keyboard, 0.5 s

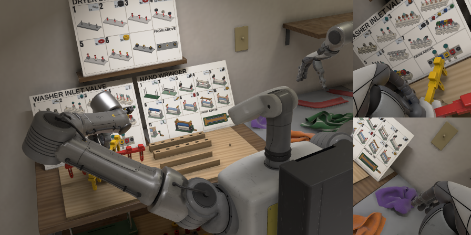R 485 575 1474, 0 100 0, -46 0 89, 104, tips 9 -10 133, 25 112 135, 7 113 135, -11 113 131. L -314 684 1252, -1 100 -1, 58 0 -82, 20, tips 16 -33 134, 24 -70 136, 5 -68 135, -11 -64 131. Base. Camera 826, -3 42 91, 100 8 0

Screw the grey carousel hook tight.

L> w1 k1 e51 x15
